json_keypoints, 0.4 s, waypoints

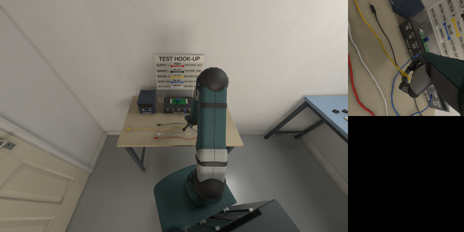R 496 -168 71, -5 -28 -96, 100 1 -5, 1, tips 17 35 107, 18 57 108, 7 45 63. Base. Head -20 50. Camera 13 147 840, 61 -22 -76, -34 -94 0
{"arm": {"points": [501.3, -134.2, 186.1, 485.4, -167.7, 71.5, 506.1, -167.4, 70.4], "thumb": [17.4, 34.9, 106.6], "index": [18.5, 56.6, 108.1], "middle": [6.7, 44.7, 62.7]}, "base": [0.0, 0.0, 0.000], "head": [-0.348, 0.866]}

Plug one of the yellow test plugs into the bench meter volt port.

{"arm": {"points": [529.6, -171.3, 201.6, 503.2, -230.9, 100.3, 521.2, -224.9, 94.1], "thumb": [19.5, 50.9, 97.2], "index": [21.9, 42.3, 98.6], "middle": [6.7, 44.8, 62.7]}, "base": [0.1, 0.0, 0.000]}
